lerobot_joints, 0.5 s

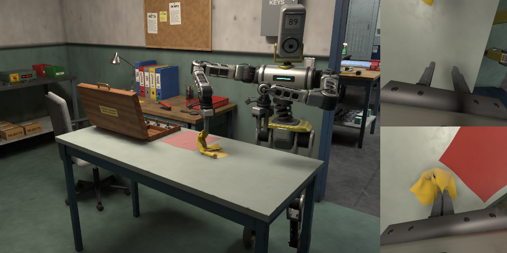R joints 111 65 -124 108 93 -73 87, 410 -326 117, 0 0 -100, -74 -67 0, 2. L joints 80 11 -78 91 81 -100 -34, 417 -18 162, -1 0 -100, -93 38 0, 40. Torso joints 468. Base. Camera 1953 413 680, -84 -45 -30, -47 88 -1
{"right_j1.pos": 110.5, "right_j2.pos": 65.2, "right_j3.pos": -124.4, "right_j4.pos": 107.8, "right_j5.pos": 93.4, "right_j6.pos": -72.5, "right_j7.pos": 87.2, "right_grip.pos": 2, "left_j1.pos": 80.2, "left_j2.pos": 10.7, "left_j3.pos": -78.4, "left_j4.pos": 91.0, "left_j5.pos": 80.8, "left_j6.pos": -99.6, "left_j7.pos": -33.6, "left_grip.pos": 37, "t1.pos": 467.9, "forward.pos": 0.0, "left.pos": 0.0, "turn_left.pos": 0.0}

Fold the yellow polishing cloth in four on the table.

{"right_j1.pos": 108.6, "right_j2.pos": 62.4, "right_j3.pos": -122.1, "right_j4.pos": 101.7, "right_j5.pos": 95.5, "right_j6.pos": -73.1, "right_j7.pos": 66.2, "right_grip.pos": 1, "left_j1.pos": 80.3, "left_j2.pos": 10.4, "left_j3.pos": -78.6, "left_j4.pos": 90.8, "left_j5.pos": 80.7, "left_j6.pos": -99.7, "left_j7.pos": -33.6, "left_grip.pos": 37, "t1.pos": 467.9, "forward.pos": 0.0, "left.pos": 0.0, "turn_left.pos": 0.0}
